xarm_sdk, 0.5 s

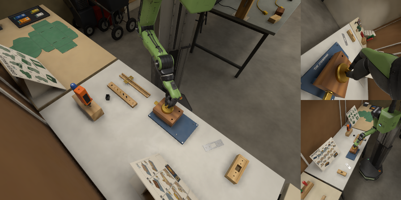R 355 -205 120, 23 -38 -90, 89 45 4, 0, tips 16 37 125, 16 55 126, 7 45 66, -10 42 58. Base. Camera 718 -422 806, -52 17 -84, 30 95 1
arm.set_servo_cartesian([355.5, -204.9, 119.8, 177.6, 26.2, 116.0])
arm.set_gripper_position(0)
arm.move_thumb(15.9, 36.6, 124.9)
arm.move_index(16.0, 55.2, 126.2)
arm.move_middle(6.7, 44.7, 65.7)
arm.move_ring(-9.9, 42.2, 58.2)
base.move(0.0, 0.0, 0.0)

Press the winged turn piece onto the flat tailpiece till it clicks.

arm.set_servo_cartesian([355.0, -204.7, 117.0, 177.8, 27.3, 117.6])
arm.set_gripper_position(3)
arm.move_thumb(15.9, 44.5, 122.8)
arm.move_index(17.1, 47.6, 123.7)
arm.move_middle(6.7, 44.6, 65.0)
arm.move_ring(-9.9, 42.0, 57.5)
